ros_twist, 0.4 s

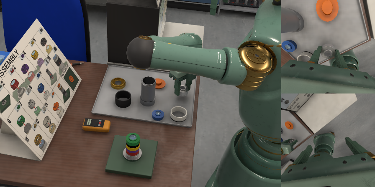R 380 -158 263, 0 0 -100, 0 -100 0, 110. L 360 138 48, 0 0 -100, -35 -94 0, 43. Base. Camera -87 1172 1032, 39 -63 -67, -84 -54 3

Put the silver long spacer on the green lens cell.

right_twist: {linear: {x: 0.000, y: 0.000, z: 0.000}, angular: {x: 0.00, y: 0.00, z: 0.00}}
right_gripper: {position: 0.110}
left_twist: {linear: {x: 0.006, y: 0.037, z: 0.185}, angular: {x: 0.00, y: 0.00, z: 0.00}}
left_gripper: {position: 0.037}
cmd_vel: {linear: {x: 0.000, y: 0.000}, angular: {z: 0.000}}
